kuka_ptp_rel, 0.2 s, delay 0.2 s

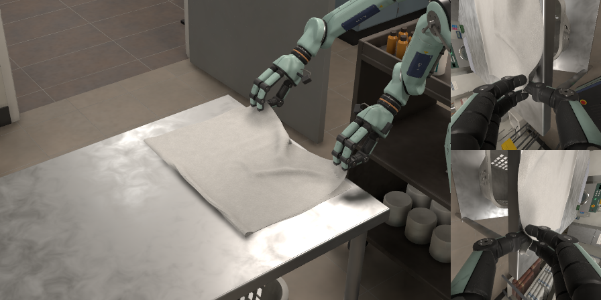R joints 60 56 38 84 2 37 -111, 702 -432 27, 56 55 -62, 44 44 78, 0, tips 0 -7 173, 15 7 174, -15 9 175. L joints -62 73 1 93 145 -84 -4, 445 -149 44, 53 53 -66, -47 -47 -75, 0, tips 0 8 174, 15 -7 174, -15 -6 173. Torso joints 584. Camera 483 1478 1191, 14 -81 -57, -99 -17 0

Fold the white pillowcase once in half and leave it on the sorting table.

R: PTP_REL {A1 -2.76, A2 -2.48, A3 -2.19, A4 -0.20, A5 -0.68, A6 0.71, A7 3.07}
L: PTP_REL {A1 1.13, A2 -2.49, A3 0.71, A4 1.99, A5 -0.39, A6 0.94, A7 -0.99}
